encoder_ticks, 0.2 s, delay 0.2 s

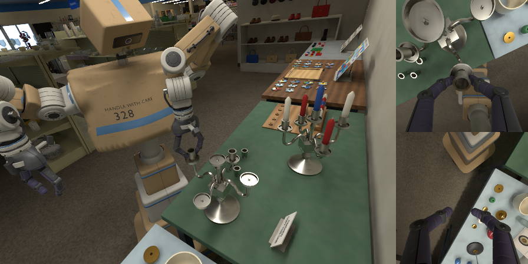R joints 145 52 -123 133 -77 31 115, 288 -326 261, 0 0 -100, 62 78 1, 36, tips 0 -27 146, 0 26 146. L joints 132 6 -116 112 -55 30 -71, 326 97 226, 0 1 -100, 6 -100 -1, 22, tips 0 19 146, 0 -20 146. Torso joints 483. Base. Camera 833 -77 637, -78 33 -53, 45 88 -12
3703,2634,653,3564,1171,2397,3351,36,0,-27,146,0,26,146,3549,2112,724,3319,1419,2389,1239,22,0,19,146,0,-20,146,483,0,0,2048

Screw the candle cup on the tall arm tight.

3703,2634,653,3565,1171,2397,3351,36,0,-27,146,0,27,146,3550,2111,722,3318,1421,2391,1217,7,0,-6,134,0,16,127,483,0,0,2048
